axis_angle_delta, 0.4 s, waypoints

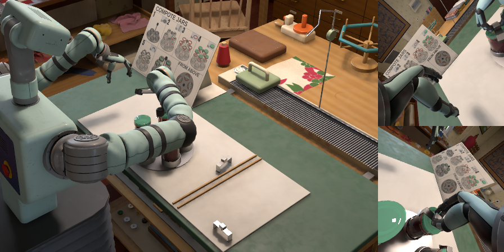R 549 114 136, 0 0 -100, 76 65 0, 12, tips 12 26 104, 18 50 105, 3 51 105. L 508 341 175, 0 0 -100, -100 8 0, 72, tips 13 3 104, 18 -82 105, 4 -81 105. Base. Camera -345 -1130 1195, 50 63 -60, 77 -63 -1

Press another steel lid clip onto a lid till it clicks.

right position: 0.0 0.0 -0.2; rotation: 0.15 -0.15 0.98 0.5; gripper: 0.0; thumb: 0.1 1.2 -0.4; index: -0.1 -0.8 -0.3; middle: 0.0 -0.4 -0.2
left position: 0.0 0.0 0.0; gripper: 7.3; thumb: 0.0 0.0 0.0; index: 0.0 0.0 0.0; middle: -0.1 0.1 0.0
base: 0.0 0.0 0.0
